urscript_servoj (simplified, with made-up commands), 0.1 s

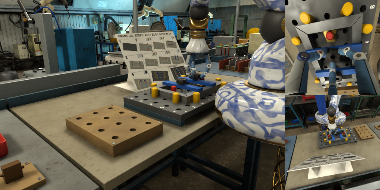R joints 10 27 -58 132 39 39 168, 223 -288 99, 0 0 -100, -9 100 0, 32, tips 0 -24 146, 22 12 146, -20 12 146. Torso joints 594. Base. Camera 432 638 298, 2 -96 -29, -100 -1 -2
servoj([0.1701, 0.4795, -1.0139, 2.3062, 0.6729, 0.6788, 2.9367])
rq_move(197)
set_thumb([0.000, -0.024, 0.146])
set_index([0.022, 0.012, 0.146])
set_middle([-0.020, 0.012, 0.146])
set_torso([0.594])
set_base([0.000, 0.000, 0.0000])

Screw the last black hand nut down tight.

servoj([0.1523, 0.4886, -1.0367, 2.3066, 0.6898, 0.6881, 2.9216])
rq_move(196)
set_thumb([0.000, -0.025, 0.146])
set_index([0.023, 0.012, 0.146])
set_middle([-0.021, 0.012, 0.146])
set_base([0.000, 0.000, 0.0003])
